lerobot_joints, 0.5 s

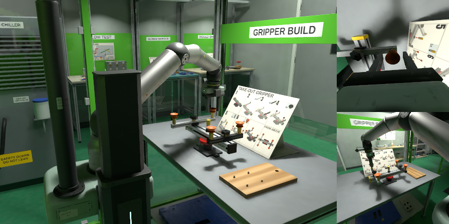R joints 78 51 22 60 -18 73 -59, 290 -614 165, -2 0 -100, 1 -100 0, 56. Torso joints 521. Base. Camera -831 186 518, 87 -42 -26, -44 -90 -1
{"j1.pos": 78.3, "j2.pos": 50.9, "j3.pos": 21.9, "j4.pos": 60.0, "j5.pos": -18.4, "j6.pos": 72.8, "j7.pos": -59.0, "grip.pos": 51, "t1.pos": 521.3, "forward.pos": 0.0, "left.pos": 0.0, "turn_left.pos": 0.0}

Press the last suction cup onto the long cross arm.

{"j1.pos": 78.1, "j2.pos": 49.7, "j3.pos": 21.9, "j4.pos": 58.4, "j5.pos": -18.0, "j6.pos": 75.3, "j7.pos": -59.4, "grip.pos": 51, "t1.pos": 521.2, "forward.pos": 0.1, "left.pos": 0.0, "turn_left.pos": 0.0}
